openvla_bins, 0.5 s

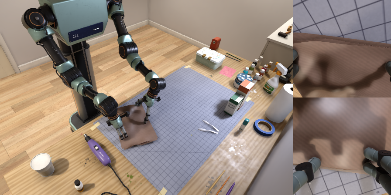R -146 195 1082, 16 67 73, 49 59 -65, 60, tips 0 -39 145, 12 38 147, -12 38 147. L -32 94 1184, -40 72 57, 36 70 -62, 124, tips 0 71 146, 12 -70 147, -12 -71 147. Camera 916, 4 -72 -70

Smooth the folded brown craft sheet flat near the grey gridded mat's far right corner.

128 128 128 128 128 128 125 128 128 128 128 128 128 128 128 128 128 130 131 128 128 128 250 128 128 128 128 128 127 128 128 128
